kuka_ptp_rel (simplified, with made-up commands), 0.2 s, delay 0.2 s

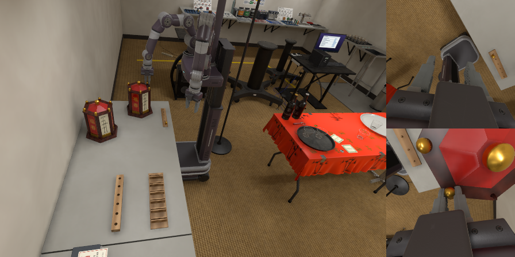R joints -17 27 49 83 0 21 -67, 409 -80 239, 0 0 -100, 100 -9 0, 16. L joints 70 11 26 129 1 13 -26, 147 425 340, 0 0 -100, 70 -71 0, 56. Torso joints 914. Base. Camera 435 1521 1105, -22 -74 -63, -98 18 13

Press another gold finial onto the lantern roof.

R: PTP_REL {A1 -0.16, A2 -0.16, A3 -0.05, A4 0.11, A5 -0.01, A6 0.11, A7 0.17}
R: GRIP(0.0)
